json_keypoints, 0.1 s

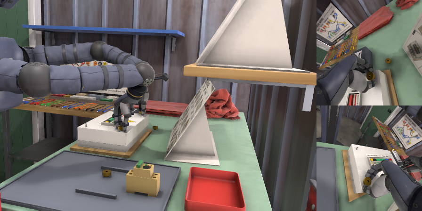R 574 -32 923, 0 1 -100, -65 76 0, 21, tips 16 28 124, 23 64 125, 6 64 124, -10 40 65, -22 39 59. L 608 239 921, 0 0 -100, 21 -98 0, 21, tips 16 -28 124, 24 -63 125, 6 -64 126, -10 -40 66, -21 -39 60. Base. Camera 774 -968 1192, -8 98 -19, 99 9 5
{"right": {"points": [574.1, -32.8, 1042.6, 587.2, -47.7, 922.5, 560.7, -16.8, 922.7], "thumb": [15.8, 28.1, 124.1], "index": [23.3, 64.0, 124.9], "middle": [5.9, 63.7, 124.1], "ring": [-10.1, 40.2, 64.7], "little": [-21.5, 38.8, 58.7]}, "left": {"points": [608.3, 238.2, 1041.0, 612.3, 218.9, 920.9, 603.9, 258.6, 921.1], "thumb": [15.5, -28.1, 124.2], "index": [23.6, -63.1, 125.4], "middle": [6.5, -64.3, 125.8], "ring": [-9.9, -40.2, 66.1], "little": [-21.1, -38.8, 59.6]}, "base": [0.0, 0.0, 0.000]}

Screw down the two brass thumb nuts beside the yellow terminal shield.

{"right": {"points": [572.3, -31.0, 1043.4, 581.2, -40.8, 923.5, 565.4, -22.0, 923.3], "thumb": [16.7, 43.1, 119.7], "index": [22.7, 58.5, 123.4], "middle": [5.9, 58.2, 122.2], "ring": [-10.1, 40.2, 61.7], "little": [-20.5, 39.8, 55.7]}, "left": {"points": [607.5, 239.1, 1041.8, 609.7, 226.7, 921.8, 604.9, 250.5, 921.8], "thumb": [16.5, -43.1, 120.2], "index": [22.6, -55.1, 123.4], "middle": [5.5, -56.3, 122.8], "ring": [-9.9, -40.2, 63.2], "little": [-20.1, -38.8, 56.6]}}
